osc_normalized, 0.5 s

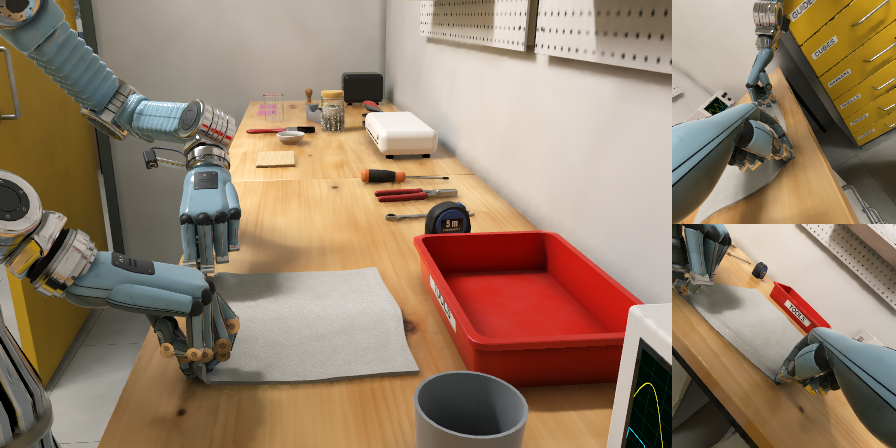R 507 132 868, 0 0 -100, 50 87 0, 0, tips 19 84 125, 17 102 126, 7 69 81, -9 62 60, -21 61 52. L 328 279 867, 0 -1 -100, -77 64 0, 0, tips 16 -85 124, 22 -99 126, 6 -70 78, -10 -65 57, -22 -62 51. Camera 990 -191 1215, -62 71 -33, 76 65 -1

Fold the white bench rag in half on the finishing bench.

[-0.014, -0.012, 0.539, 0.000, 0.000, 0.000, 1.00, 0.000, 0.000, 0.000, 0.000, 0.000, 0.000, 0.000, 0.000, 0.000, 0.002, 0.015, -0.007, 0.000, 0.000, 0.000, -0.011, -0.008, 0.551, 0.002, 0.007, -0.011, 0.99, 0.002, -0.008, -0.004, -0.001, 0.015, -0.010, -0.001, -0.005, -0.009, 0.000, 0.000, 0.000, 0.000, 0.000, 0.000]
